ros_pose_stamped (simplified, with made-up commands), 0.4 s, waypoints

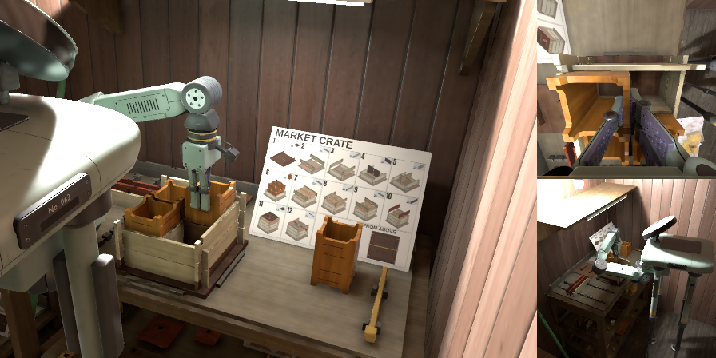R 522 -167 176, 0 0 -100, -99 16 0, 7. Base. Camera -379 -470 663, 90 15 -41, 19 -98 6
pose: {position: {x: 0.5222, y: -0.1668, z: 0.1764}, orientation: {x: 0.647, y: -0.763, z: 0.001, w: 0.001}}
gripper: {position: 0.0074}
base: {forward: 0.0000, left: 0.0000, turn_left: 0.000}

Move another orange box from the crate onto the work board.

pose: {position: {x: 0.5146, y: -0.1738, z: 0.2815}, orientation: {x: 0.646, y: -0.763, z: 0.003, w: 0.000}}
gripper: {position: 0.0000}
base: {forward: -0.0002, left: -0.0001, turn_left: 0.000}
